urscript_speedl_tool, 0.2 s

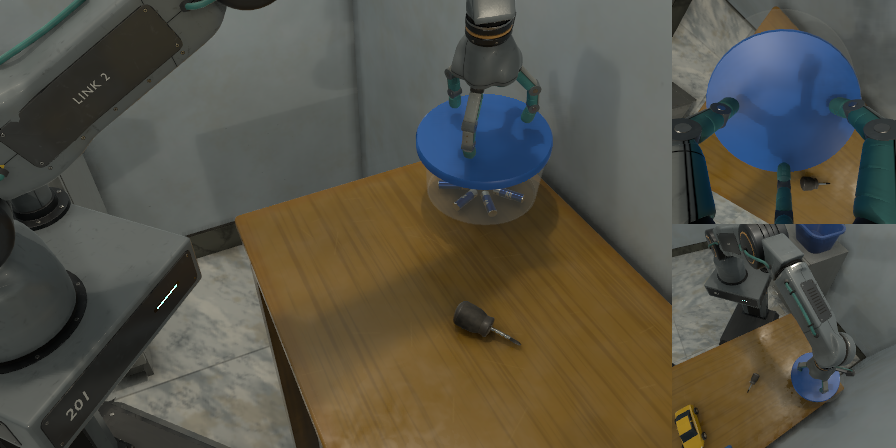R 178 540 792, 6 99 13, 55 8 -83, 109, tips 0 -63 147, 54 31 146, -54 31 147. Camera 703, -5 68 73, 100 7 0

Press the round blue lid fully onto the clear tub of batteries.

speedl(in_tool([0.003, 0.001, 0.003, -0.04, -0.03, 0.03]), a=5)
rq_move(58)
set_thumb([0.000, 0.000, 0.000])
set_index([0.000, 0.000, 0.000])
set_middle([0.000, 0.000, 0.000])
